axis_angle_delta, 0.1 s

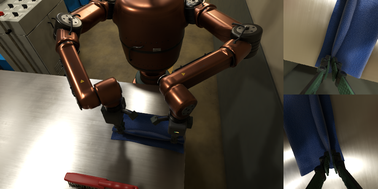R 692 -35 42, 0 0 -100, 100 0 0, 9. L 698 198 40, 0 0 -100, -100 0 0, 8. Camera 1038 165 759, -60 -16 -78, -18 98 -6

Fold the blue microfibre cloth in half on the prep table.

right position: 1.2 0.0 -0.1; rotation: -0.21 -0.98 0.00 1.6; gripper: 4.4
left position: 1.1 0.0 -0.1; rotation: -0.03 -1.00 0.00 1.7; gripper: 4.4
